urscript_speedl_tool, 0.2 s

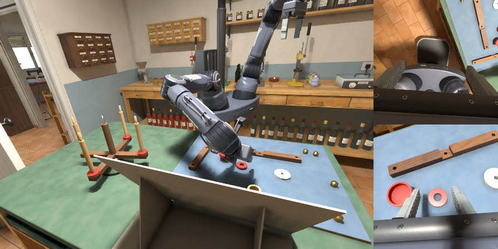R 180 395 542, 45 71 55, 77 0 -64, 56. L 455 -10 839, 0 100 0, -79 0 -61, 110. Base. Camera 459, -3 42 91, 100 7 0

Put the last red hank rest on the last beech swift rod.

speedl(in_tool([-0.030, 0.005, 0.041, 0.00, 0.00, 0.00]), a=5) # right
rq_move(124) # right
speedl(in_tool([0.000, 0.000, 0.000, 0.00, 0.00, 0.00]), a=5) # left
rq_move(0) # left
set_base([0.000, 0.000, 0.00])
